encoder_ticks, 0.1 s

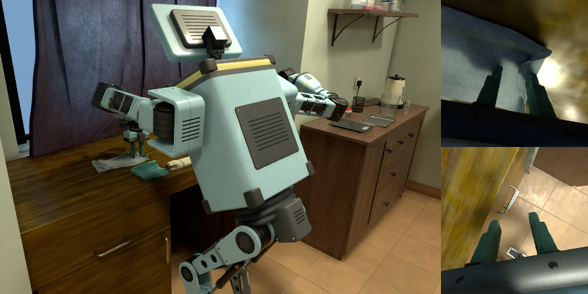R joints 141 125 -93 121 76 -98 43, 242 -632 932, 17 -20 -97, -76 -65 0, 40. L joints 124 7 -119 71 103 -67 60, 574 50 775, 0 4 -100, 1 -100 -4, 34. Torso joints 366. Base. Camera -730 878 1399, 64 -68 -36, -72 -69 4
3647,3467,994,3429,2918,938,2542,40,3460,2132,694,2852,3223,1290,2731,34,366,0,0,2048

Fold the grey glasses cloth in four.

3647,3466,994,3429,2918,938,2542,40,3457,2131,692,2850,3222,1291,2729,34,366,0,0,2048
